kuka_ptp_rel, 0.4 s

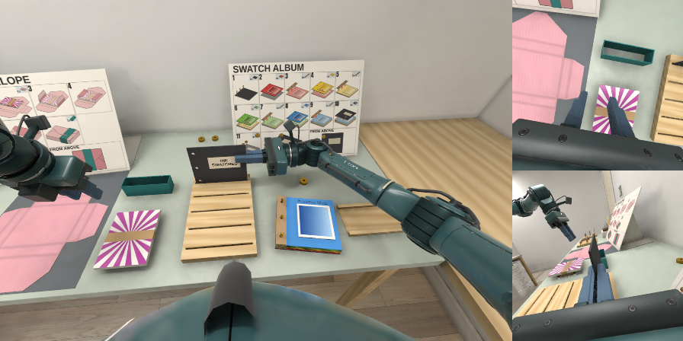R joints 50 24 -59 61 -33 61 -97, 544 2 108, 0 100 0, 100 0 -3, 2. L joints 110 77 -113 123 78 -73 -135, 426 329 135, 31 0 -95, -5 -100 -2, 34. Torso joints 381. Base. Head -5 45. Camera 110 -7 491, 70 -6 -71, -8 -100 0

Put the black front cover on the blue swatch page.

R: PTP_REL {A1 1.89, A2 4.40, A3 0.97, A4 5.21, A5 0.35, A6 -0.23, A7 4.62}
R: GRIP(0.0)
L: PTP_REL {A1 0.00, A2 -0.05, A3 0.01, A4 0.00, A5 0.00, A6 -0.02, A7 0.04}
